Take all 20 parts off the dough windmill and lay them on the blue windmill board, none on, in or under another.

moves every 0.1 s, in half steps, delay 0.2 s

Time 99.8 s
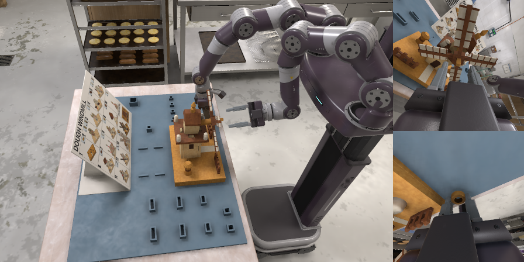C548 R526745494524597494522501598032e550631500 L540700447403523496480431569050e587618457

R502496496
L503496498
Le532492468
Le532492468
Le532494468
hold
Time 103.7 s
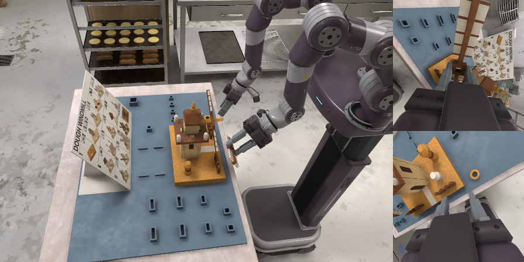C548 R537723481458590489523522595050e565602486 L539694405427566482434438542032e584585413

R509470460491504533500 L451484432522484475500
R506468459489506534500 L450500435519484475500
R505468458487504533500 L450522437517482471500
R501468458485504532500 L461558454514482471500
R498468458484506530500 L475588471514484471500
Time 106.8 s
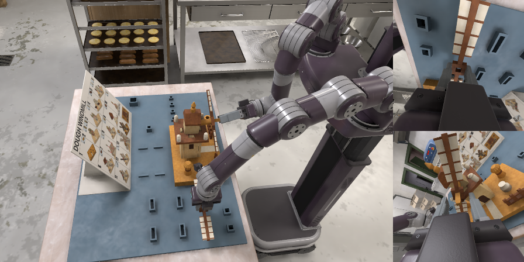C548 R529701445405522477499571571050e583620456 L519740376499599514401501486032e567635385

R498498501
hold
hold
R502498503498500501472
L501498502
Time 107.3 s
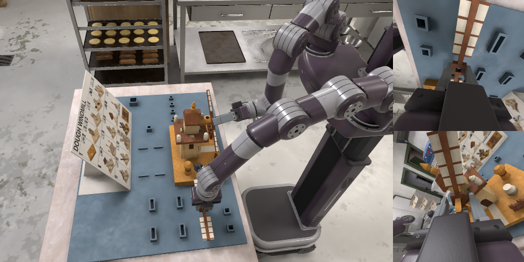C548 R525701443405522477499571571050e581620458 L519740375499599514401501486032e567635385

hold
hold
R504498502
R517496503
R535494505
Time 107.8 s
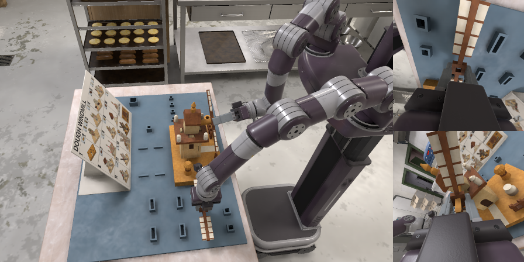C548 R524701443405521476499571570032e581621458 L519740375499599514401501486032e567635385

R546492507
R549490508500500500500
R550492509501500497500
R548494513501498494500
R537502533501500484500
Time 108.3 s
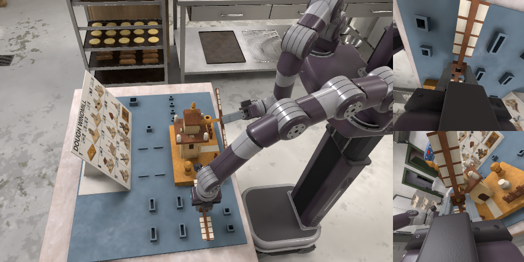C548 R535700445405522476499571571032e586619455 L519740375499599514401501486032e567635385

R521512559501502473500
R494520569500508468500
R472522568499512467500
R459522564498514465500
R457522561498514465500
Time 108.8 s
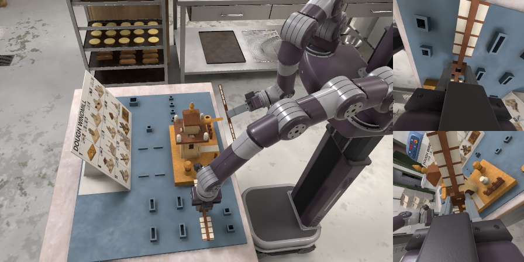C548 R539703456411541479515569571032e585613459 L519740376499599514401501486032e567635385

R459522557496514466500
R461520556495516467500
R461518556492516467500
R460518554492516467500
R461518553492516467500
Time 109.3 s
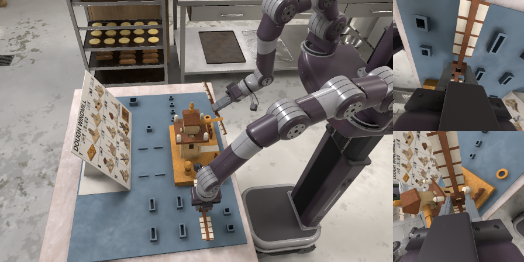C548 R527710472426566488545562564032e572603477 L519740375499599514401501486032e567635385

R465518551491516470500
R466516550491518470500
R465516551494520470500
R463514552495520472500
R465516551498522472500
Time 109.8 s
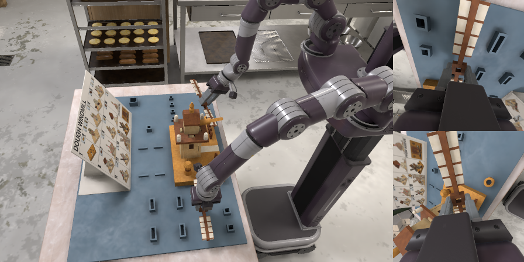C548 R516715486447585491571550550032e564599493 L519740376499599514401501486032e567635385

R465518551501524473500
R465520551501522473500
R466526550498520472500
R468534549497522471500
R473540543492520471500
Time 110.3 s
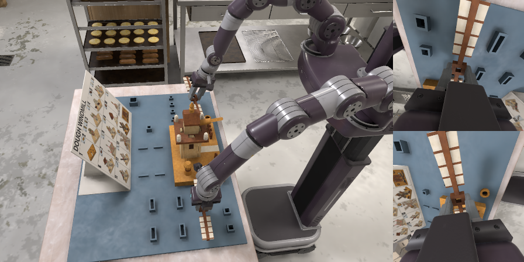C548 R506720498468595497588531535032e558604502 L519740376499599514401501486032e567635385

R479544534487516475500
R488550521484512477500
R495550511482510478500e479588526
R501538504486508483500
R503524501492504491500
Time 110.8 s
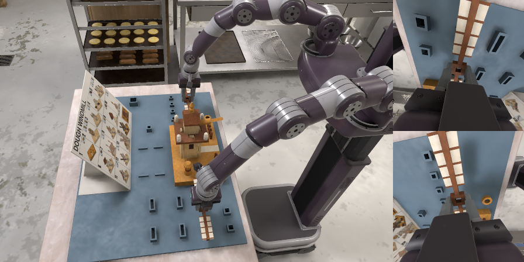C548 R499733508496599490598506517032e551623511 L519740376499599514401501486032e567635385

R503510501498502497500
hold
R503496498500500500500
hold
hold
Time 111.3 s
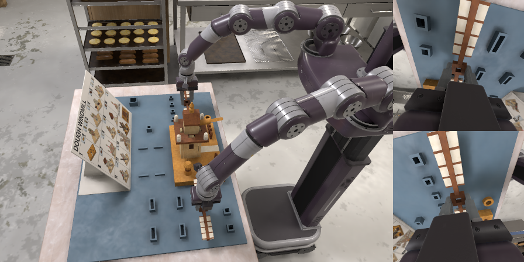C548 R499738508502599485599500514032e549634513 L519740376499599514401501486032e567635385

hold
hold
R504496499
hold
R504496499
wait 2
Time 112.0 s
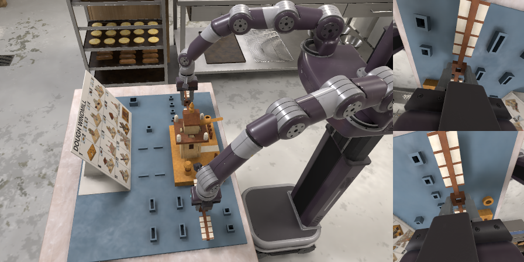C548 R499738508502599485599500514032e549634513 L519740376499599514401501486032e567635385

B501500500
B507500500
B518500500
B531501500
B540501500
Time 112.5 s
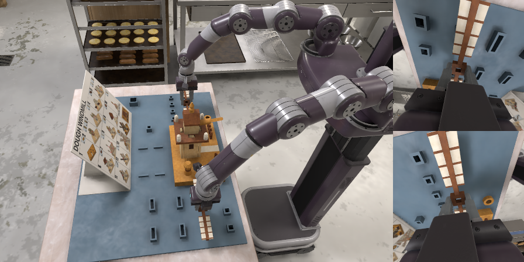C548 R498737508502599485599500514032e548634513 L517739375498599514401500486032e566635385

B545501499
B547501499
B543501499
B535500500
B524500500
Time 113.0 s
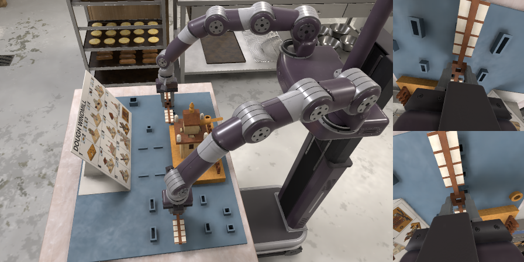C548 R474738504503599485599499514032e527634510 L493740372499599514401501486032e546636382

hold
hold
hold
hold
hold
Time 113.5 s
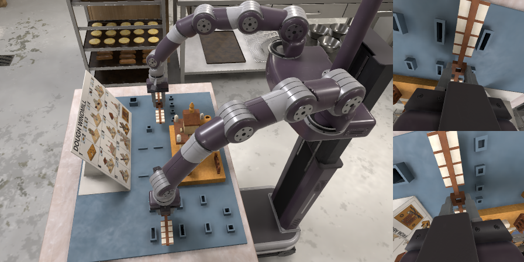C548 R467738503502599485599500514032e517633509 L486740371499599514401501486032e535634380

hold
hold
hold
hold
hold
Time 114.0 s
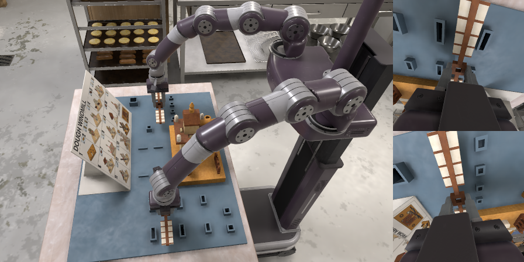C548 R467738503502599485599500514032e517634508 L486740371499599514401501486032e535635380

R506498481 L503510515
R509504457 L502524528
R511516434501500502500 L503538525498500501500
R514526425 L502542513
R513532445501500502500 L503536505
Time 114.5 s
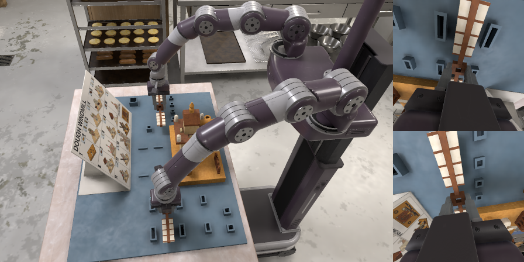C548 R468739497502599485599500514032e517633506 L486744375499599514401501486032e535637382

R507536468 L504526502
R504530488499498503500 L502512503
R503524498 L502502503
hold
R502502503
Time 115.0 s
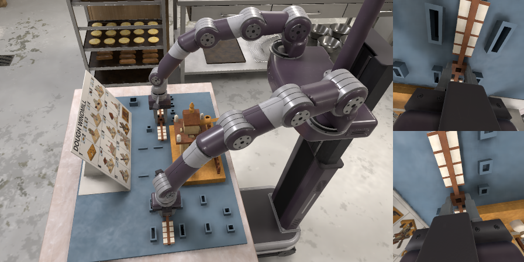C548 R470748486501599486599501514032e517640498 L486751376499599513401500486032e535645384

hold
R503498501
R503498501500500500514 L503498501501500502514
hold
hold
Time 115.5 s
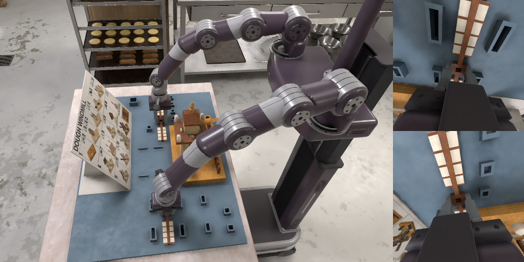C548 R469749487501599486599501514034e518642498 L486751376498599513401500486032e535645384

hold
R503494501 L503494501
R502476503 L503478498
R502454506 L505456497
R502432511 L505434494
R504418512500496500500 L506422491
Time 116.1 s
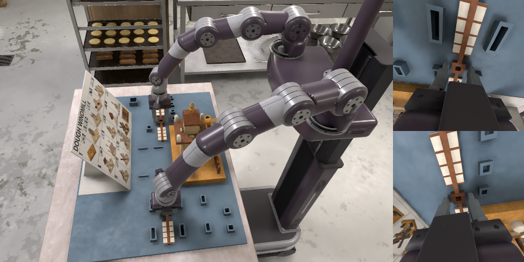C548 R469746487501599486599501514046e517640498 L486749375498599514401500486046e535643383

R504414509502484503500 L507436493
R505412507506470505500 L505456497
R507414500507464507500 L504478499
R511416495507464507500
R514416488507464507500
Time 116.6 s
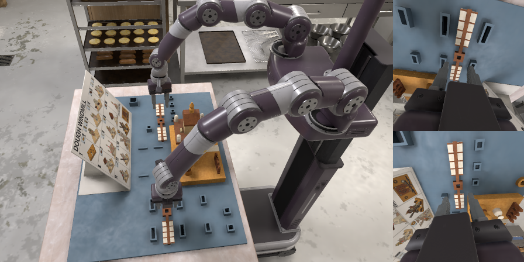C548 R470724489499599488596505529046e518619499 L487734374497599514401499486046e535627382

R518418483507462507500
R523420477507462507500
R525422473507464507500
R527424469506464505500
R529428468506462505500
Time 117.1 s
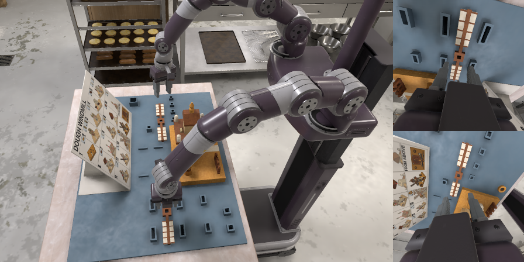C548 R474703485493600494580509559046e525597495 L487733373498599514401500486046e535626382

R531430464506462508500
R533432460506462508500
R535436456507464507500
R538440452507464507500
R540446448507462507500
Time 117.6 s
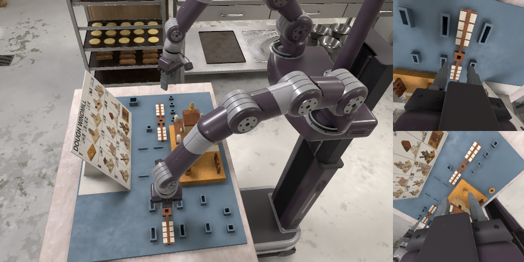C548 R482684475487599497555510583046e537580489 L487733373498599514401500486046e535627382

R543452446507462507500
R548462443505464507500
R550470439505464507500
R551480436507462507500
R551490436507464507500
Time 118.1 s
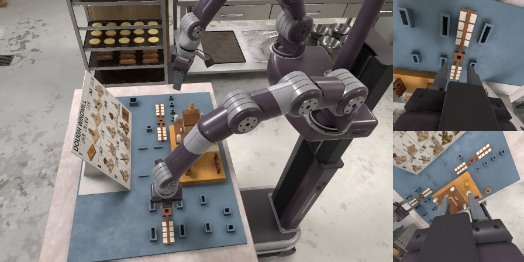C548 R493672460480598498523507597046e550569483 L487733373498599514401500486046e535627382

R550500439505464507500
R545506445505468507500
R535508459503476505500 L501498502
R523506474501484502500
R512502489
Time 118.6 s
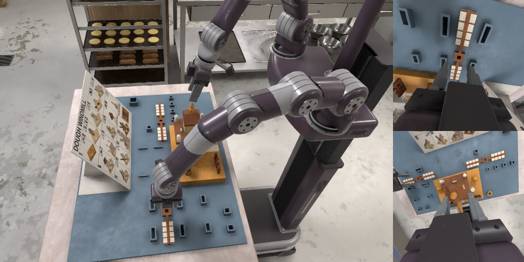C548 R505671444474597497492501600046e559566476 L487733373498599514401500486046e535627382

hold
hold
hold
hold
hold
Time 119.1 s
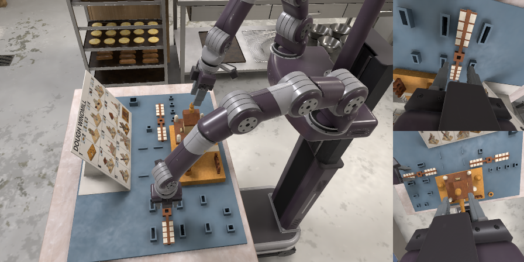C548 R507672442474597496487501599046e561567474 L487734373498599514401500486046e535627382

R503500505 L504496502
hold
R502500503
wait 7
R500508500499500503492
R499522498501500504500
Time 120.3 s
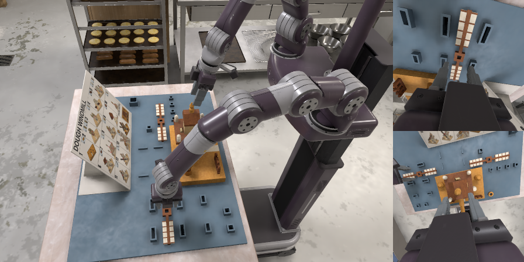C548 R507672442474597496487501599046e560567474 L487733373498599514401500486046e535626382

R494540499
R490550500
R490540500
R496526501
R499510503
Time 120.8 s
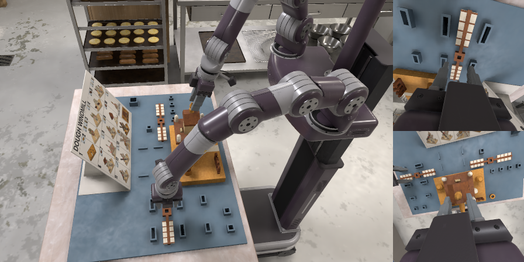C548 R505680441473596497487500599038e556571471 L487733373498599514401500486046e535626382

hold
hold
hold
R502500503500500500472 L501498502498500501532
hold
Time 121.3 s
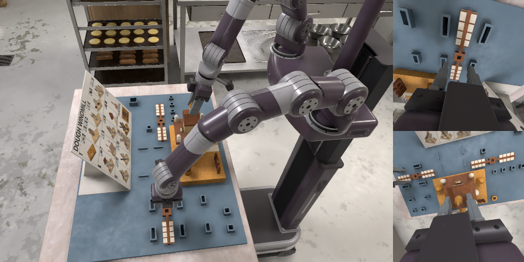C548 R504683441472596496487500599038e555574470 L487733373498599514401500486046e535626382

hold
hold
R502496503 L503496505
R502482503500500500493 L506488513
R502466503 L508476526502498499500
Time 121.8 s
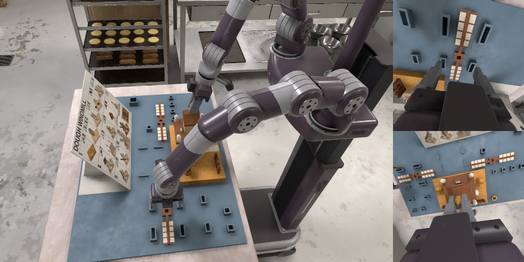C548 R504684441472596496487500599017e555574470 L487733373497599513401499486078e535626382

R502452503 L513462544
R500450510 L518450558503500501500
R489470534 L523444565504500499500
R478500559 L522442567504500499500
R470536569 L520442569504500499500
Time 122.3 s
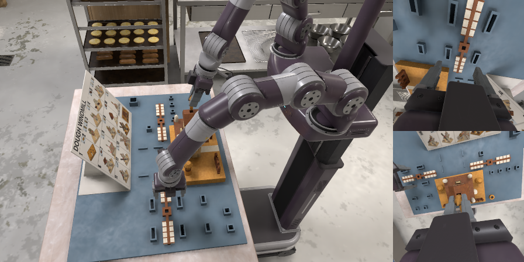C548 R504675442472596496487500599017e558569473 L489726381497599514401499485078e535616386

R466562567 L519442570
R463574562 L520442569506500498500
R460574554 L521442566
R457576547 L523440565506500498500
R452576543 L522440567
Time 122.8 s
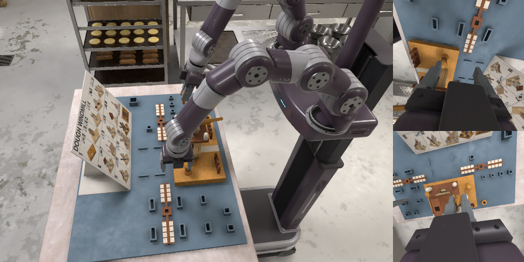C548 R496685458473596496487500599017e549574478 L495711399497598518401499485078e539599396

R447578539 L523440569504500499500
R441578534 L522442570504500499500
R437576529 L520442569506500498500
R437574524 L521442566
R433574519 L522444567504502499500
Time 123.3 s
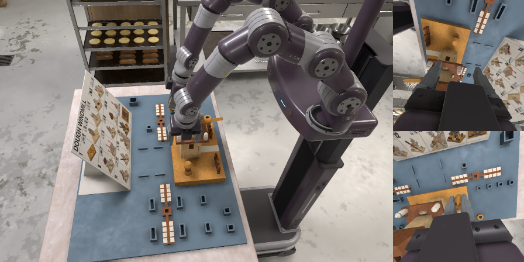C548 R482706469473596497487500599017e532592482 L500696416497598521401500485078e546585406

R433572515 L522450570506502498500
R437570511 L520464569506500498500
R442562508 L516482559
R456544503 L510500539
R474526501 L505510521
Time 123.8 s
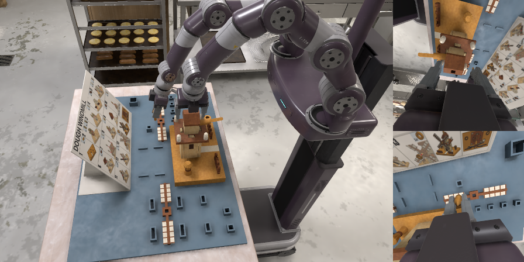C548 R464726474474596497487500599017e521616485 L505683434497597524401501485078e554575415

R490512500
L503502501503500501500
R502498499
hold
hold
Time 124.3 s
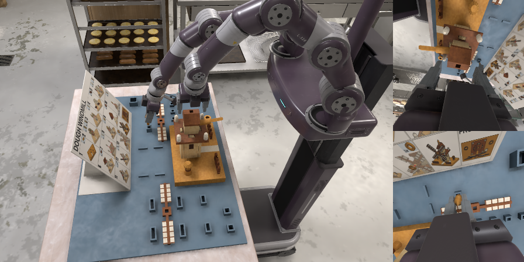C548 R457733475473596497487500599017e519626486 L506684440497597525401501485078e554576418

hold
hold
R503498498 L503498498
R502498496
hold
L502498499
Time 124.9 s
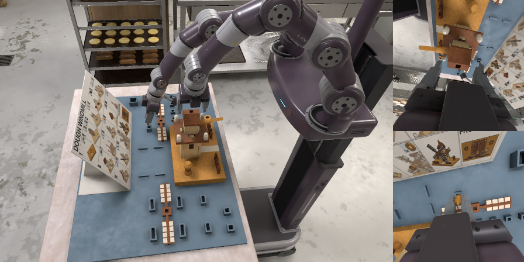C548 R457733474473596497487500599017e519627486 L506684440497597526401501485078e554576417

hold
hold
R504504499 L502510499497502499500
R508512497499500498500 L503522501496504501500
R506520498 L502536506
R504524499 L500544510
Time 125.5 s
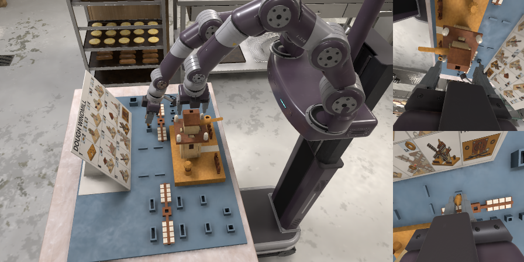C548 R457734474473596496487500599017e519627486 L506686440498597524401501486078e553577418

R503526501 L500538510500500500500
R503522501 L502522506
R503514501 L504510502
R504506499
hold
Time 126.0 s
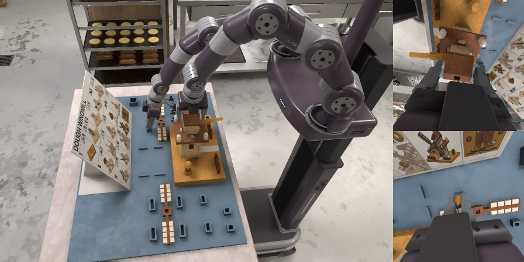C548 R457741474473596496487501599017e519633486 L505695442498597524401502487078e549583420

R502498499
hold
hold
R503498501500500500540 L502498499500500500471
R503498501500500500540
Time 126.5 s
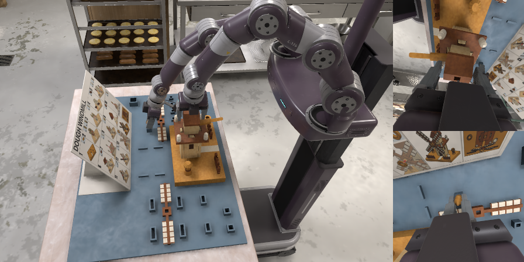C548 R457742474473596496487501599017e519635486 L505695442498597524401501486078e549583420

R503498501501500502540
R502498499501500502519
R502498499500500500500
hold
R503494501 L503500501
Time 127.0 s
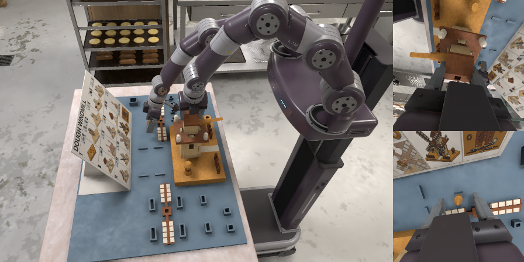C548 R458742474473596496487500599068e519635486 L505694442498597524401501486058e549583420

R507478500 L504486499
R513456501 L506468498
R521434502 L514454485
R529418500501500502500 L529456468
R538406491499500503500 L544480443
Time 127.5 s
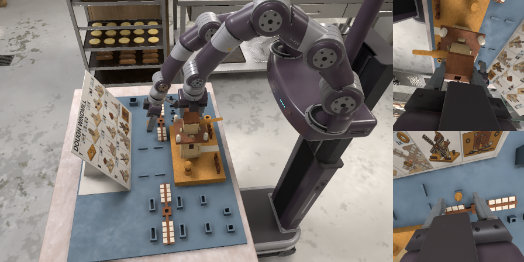C548 R459736474473596496487500599068e519629486 L506690441498597524401501486058e550581419

R546404483498500504500 L554514424
R552410474501500504500 L555538418
R555416467501500504500e539410478 L554550419500500500500e499508474
R560420461501500504500 L552560423e483526451
R565426460499500503500 L548564428
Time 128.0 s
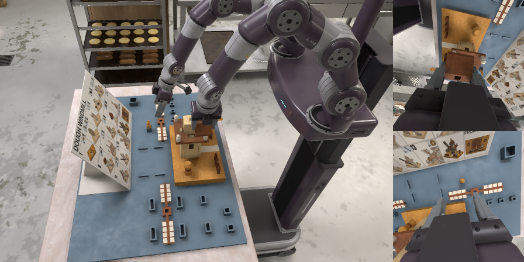C548 R470712470468595496487500599068e525603484 L518692424498597524401501487058e555575411

R573432457498500504500 L548572433500500500500
R576434455499500506500 L546576437
R582442453501498504500 L544580441
R584450452501498504500 L542584444
R586460448499500503500 L535590452500498500500
